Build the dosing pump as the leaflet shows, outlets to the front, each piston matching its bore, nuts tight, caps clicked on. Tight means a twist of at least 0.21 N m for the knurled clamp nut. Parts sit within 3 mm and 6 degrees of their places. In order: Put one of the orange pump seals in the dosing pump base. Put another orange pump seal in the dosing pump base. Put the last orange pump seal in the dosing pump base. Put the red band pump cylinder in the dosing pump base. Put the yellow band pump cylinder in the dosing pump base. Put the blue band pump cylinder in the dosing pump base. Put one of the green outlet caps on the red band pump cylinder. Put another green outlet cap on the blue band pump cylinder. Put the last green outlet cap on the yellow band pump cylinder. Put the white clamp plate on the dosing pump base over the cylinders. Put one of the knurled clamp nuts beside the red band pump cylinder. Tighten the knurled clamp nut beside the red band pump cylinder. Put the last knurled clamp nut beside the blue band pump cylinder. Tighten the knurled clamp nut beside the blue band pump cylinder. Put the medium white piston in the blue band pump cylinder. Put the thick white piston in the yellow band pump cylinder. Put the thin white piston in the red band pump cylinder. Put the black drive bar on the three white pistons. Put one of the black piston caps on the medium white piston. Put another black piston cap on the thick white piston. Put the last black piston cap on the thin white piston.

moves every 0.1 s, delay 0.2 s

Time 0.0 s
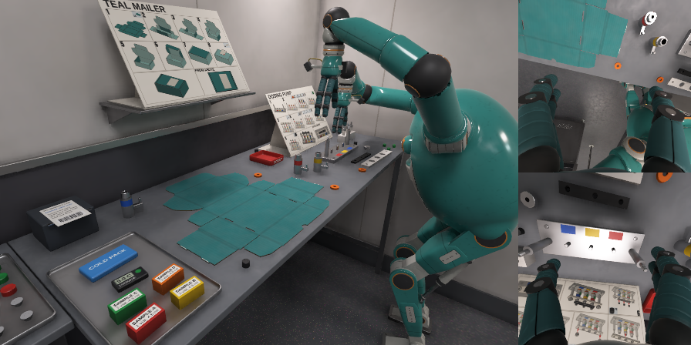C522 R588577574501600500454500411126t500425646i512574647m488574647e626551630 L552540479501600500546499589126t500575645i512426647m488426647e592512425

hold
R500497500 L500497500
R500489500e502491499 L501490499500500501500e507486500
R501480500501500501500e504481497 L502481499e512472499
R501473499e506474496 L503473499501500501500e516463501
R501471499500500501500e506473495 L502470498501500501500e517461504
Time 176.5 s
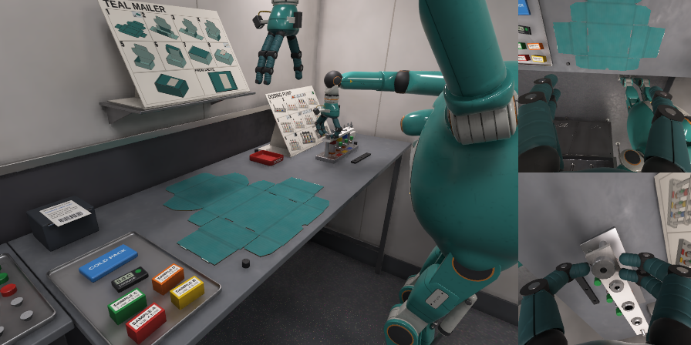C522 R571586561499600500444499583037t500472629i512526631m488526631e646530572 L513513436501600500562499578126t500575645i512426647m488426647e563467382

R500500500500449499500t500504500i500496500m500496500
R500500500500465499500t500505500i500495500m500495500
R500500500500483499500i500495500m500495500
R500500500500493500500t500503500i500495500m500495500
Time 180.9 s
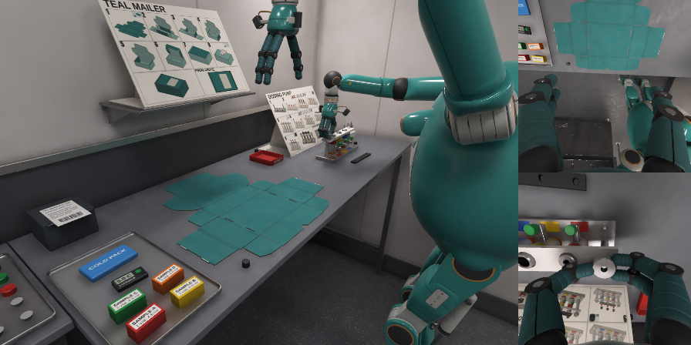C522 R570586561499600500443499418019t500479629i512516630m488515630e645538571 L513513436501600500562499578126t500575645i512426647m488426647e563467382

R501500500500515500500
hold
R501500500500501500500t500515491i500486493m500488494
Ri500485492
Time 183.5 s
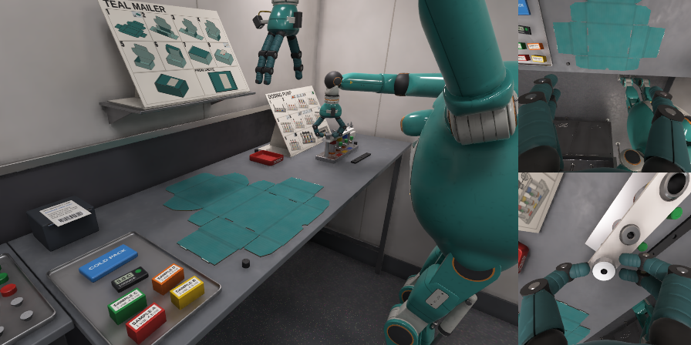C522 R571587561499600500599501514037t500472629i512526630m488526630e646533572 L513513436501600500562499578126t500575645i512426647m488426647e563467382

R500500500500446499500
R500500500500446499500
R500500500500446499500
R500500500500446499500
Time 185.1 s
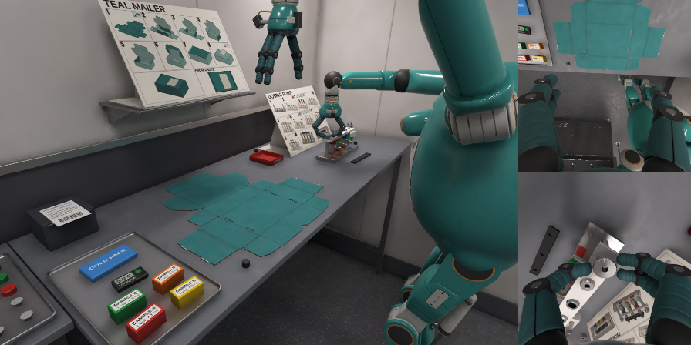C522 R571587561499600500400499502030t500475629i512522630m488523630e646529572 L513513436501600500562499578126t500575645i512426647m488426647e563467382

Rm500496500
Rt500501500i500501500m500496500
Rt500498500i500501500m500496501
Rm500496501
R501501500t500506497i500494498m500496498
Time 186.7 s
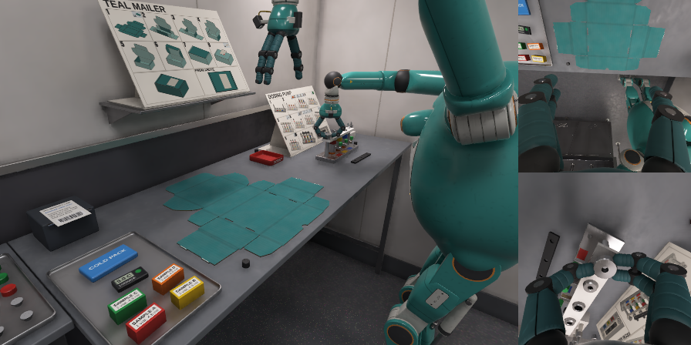C522 R571587561499600500403499523020t500480628i512518630m488516630e646530572 L513513436501600500562499578126t500575645i512426647m488426647e563467382

R500500501500553501500t500513493i500488494m500490495
R499500501500554501500t500514492i500487493m500488494
R499500501500554501500t500515491i500486493
R499500501500553501500
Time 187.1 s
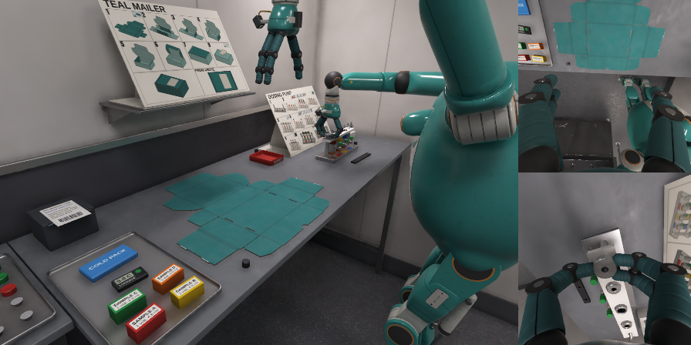C522 R571587561499600500447500585020t500480629i512518630m488516630e646531572 L513513436501600500562499578126t500575645i512426647m488426647e563467382

R499500502500553500500
R499500502500554500500
R499500502501554501500
R500500503501554501500
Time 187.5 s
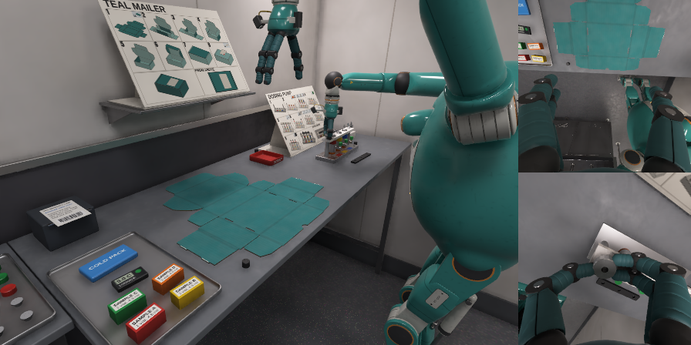C522 R571587561499600500524501597019t500480628i512517630m488515630e646532572 L513513436501600500562499578126t500575645i512426647m488426647e563467382

R500500503500554501500
R500500503500554501500
R500500503500554501500
R500500503500553500500
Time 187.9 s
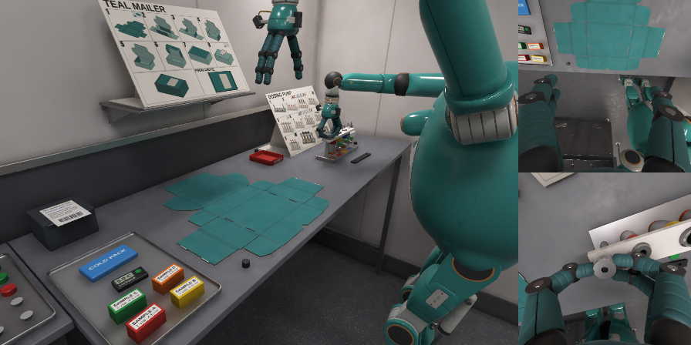C522 R571587560499600500586501550019t500480628i512517630m488515630e646533572 L513513435501600500562499578126t500575645i512426647m488426647e563467382

R501500503500553500500
R501500503501554501500
R502500503501554501500
R502500503500554501500
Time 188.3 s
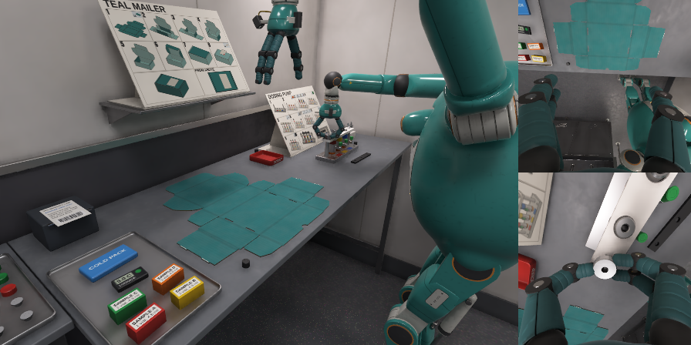C522 R571587560499600500596501474019t500480628i512517630m488515630e645534571 L513513436501600500562499578126t500575645i512426647m488426647e563467382

R502500503500554500500
R502500503500554500500
R502500502500554501500
R502500502500553501500
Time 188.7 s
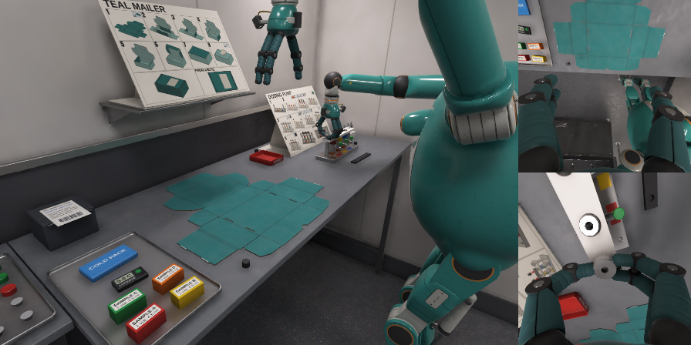C522 R570587561499600500548501412019t500480629i512517630m488516630e645535571 L513513436501600500562499578126t500575645i512426647m488426647e563467382

R503500501500553501500
R503500501500554500500
R502500501500554500500e500508499
R502500500501551501500
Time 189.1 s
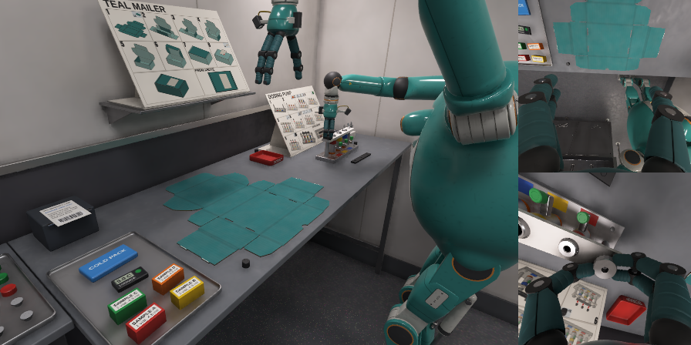C522 R570587561499600500471500404019t500480628i512517630m488516630e645537571 L513513436501600500562499578126t500575645i512426647m488426647e563467382

R502500500501537501500
R502500500500521500500
R502500500500509500500
R501500500500503500500
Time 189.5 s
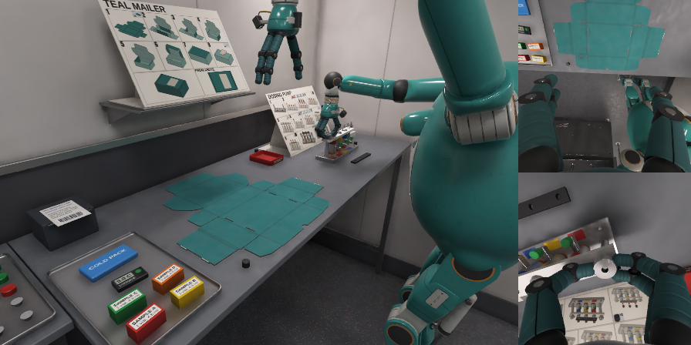C522 R571587561499600501416499446019t500480628i512517630m488516630e645540570 L513513436501600500562499578126t500575645i512426647m488426647e563467382

hold
hold
R501500500500500500500t500508496i500493497m500494498
Rt500500499i500499500m500499500
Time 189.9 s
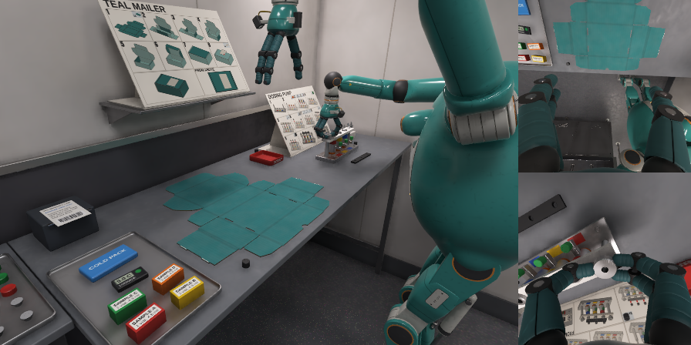C522 R571587561499600500411499454019t500480628i512518630m488516630e645540570 L513513436501600500562499578126t500575645i512426647m488426647e563467382

R501500499500498500500t500498500i500501500m500501500
R501500499500492499500t500497500i500502500m500502500
R500501499500474499500t500497500i500503500m500503500
R500501499500457499500t500493501i500507500m500509500
R500500500500449500500t500495500m500510499
R500499501500448500500t500497501m500507500
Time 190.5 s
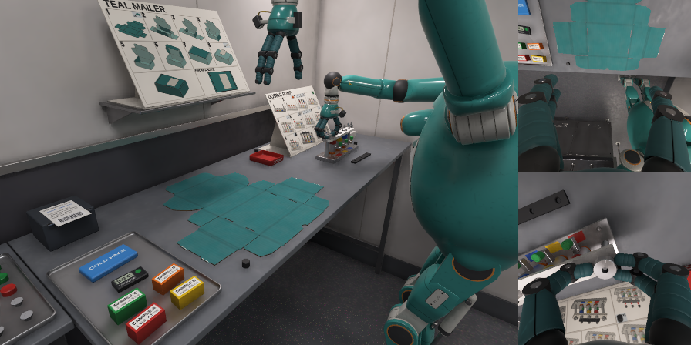C522 R571587561499600500420500439025t500477629i512520630m488518631e645539570 L513513436501600500562499578126t500575645i512426647m488426647e563467382

R500499500500447499500m500502500
R500500500500447499500
R500500500500448499500
R500500500500448499500
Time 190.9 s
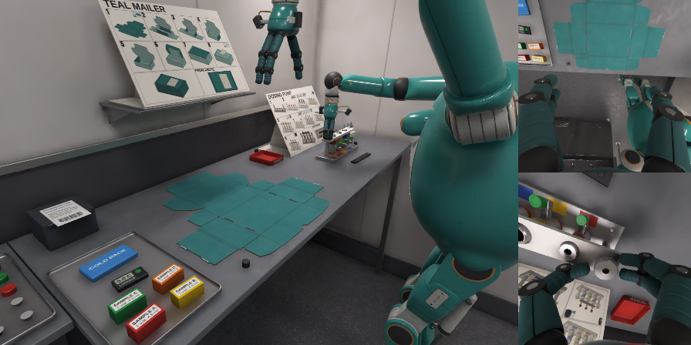C522 R571587561499600500486500401037t500472629i512526630m488527630e645537571 L513513436501600500562499578126t500575645i512426647m488426647e563467382

R500500500500448499500
R500500500500447499500
R500499500500447499500
R500500500500448499500
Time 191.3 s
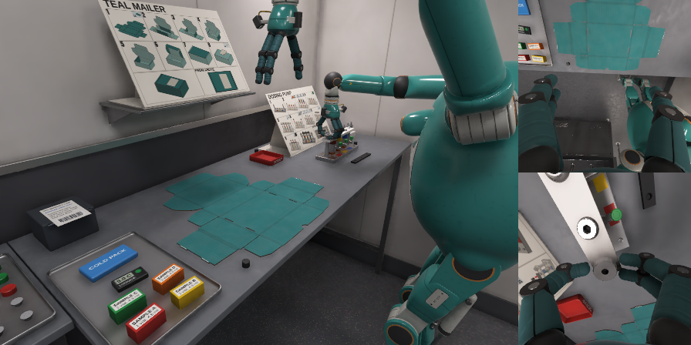C522 R571587561499600500559501420037t500472630i512526630m488526630e645535571 L513513436501600500562499578126t500575645i512426647m488426647e563467382

R500500500499448499500
R500500500499448499500
R500500500500448500500
R500500500500447500500
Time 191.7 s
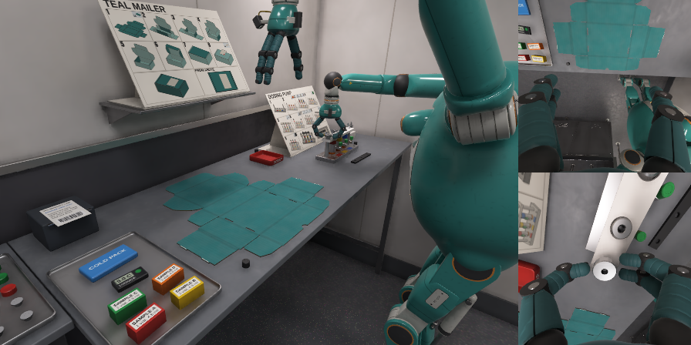C522 R571587561500600500599500485037t500472630i512526630m488526630e645534571 L513513436501600500562499578126t500575645i512426647m488426647e563467382

R500500500500447499500
R500500500500448499500
R500500500500448499500
R500500500500447499500
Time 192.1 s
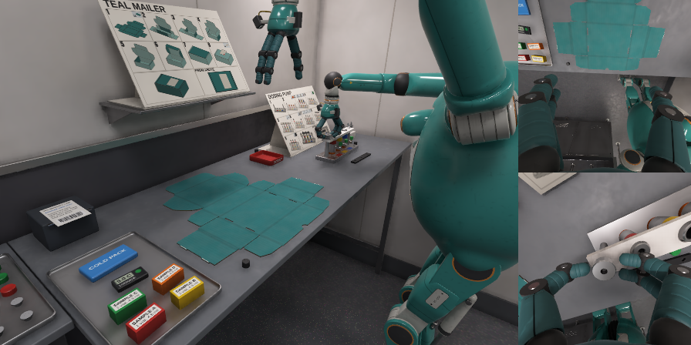C522 R571587561499600500580500560037t500472630i512526630m488526630e646532572 L513513436501600500562499578126t500575645i512426647m488426647e563467382

R500500500500447499500
R500500500499448499500
R500500500499448499500
R500500501500448500500
